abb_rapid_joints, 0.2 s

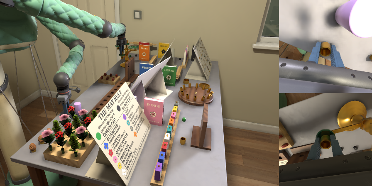R joints 64 -10 -85 50 -116 81 104, 816 309 168, 0 0 -100, 68 73 0, 27. L joints 41 2 -110 105 37 -87 -93, 255 -236 23, 0 0 -100, -44 -90 0, 27. Torso joints 936. Base. Camera 208 -1458 750, 36 81 -47, 92 -40 0
T_ROB_R: MoveAbsJ [63.8,-10.5,-84.8,50.1,-116.3,80.7,104.3], vmax, fine, tool0;
T_ROB_R: g_MoveTo 26.6;
T_ROB_L: MoveAbsJ [41.3,2.3,-109.8,104.6,37.2,-86.9,-92.9], vmax, fine, tool0;
T_ROB_L: g_MoveTo 26.5;
Set_torso [936.4];
Set_base [0.0,0.0,0.0];

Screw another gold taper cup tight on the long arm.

T_ROB_R: MoveAbsJ [63.5,-10.3,-84.2,50.3,-116.9,81.0,111.2], vmax, fine, tool0;
T_ROB_R: g_MoveTo 36.6;
T_ROB_L: g_MoveTo 17.1;
Set_base [0.1,0.0,0.0];
